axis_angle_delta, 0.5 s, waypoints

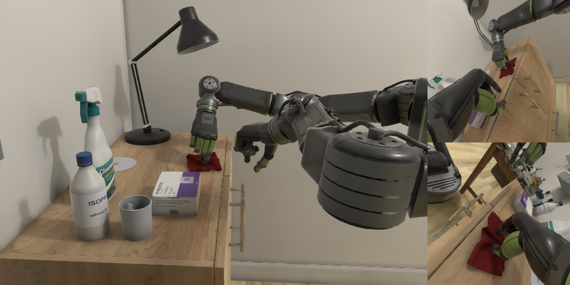R 580 -330 15, 20 5 -98, -17 99 1, 13, tips 15 26 124, 15 65 125, 7 44 74, -9 40 66, -21 39 60. L 447 -121 91, 22 -26 -94, -60 72 -34, 10, tips 15 -29 124, 15 -64 126, 7 -44 74, -10 -40 66, -22 -39 60. Camera 484 678 405, 6 -95 -32, -100 -7 0

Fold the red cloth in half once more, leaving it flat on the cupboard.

right position: 0.1 0.9 -0.2; rotation: -0.01 0.03 -1.00 2.4; gripper: 3.4; thumb: 0.1 -1.6 0.0; index: 0.0 1.3 0.0; middle: 0.0 0.0 0.0; ring: 0.0 0.0 0.0; little: 0.0 0.0 0.0
left position: 0.1 0.0 0.0; rotation: 0.19 -0.11 0.98 0.3; thumb: 0.0 0.0 0.1; index: 0.0 0.0 0.0; middle: 0.0 0.0 0.0; ring: 0.0 0.0 0.0; little: 0.0 0.0 0.0
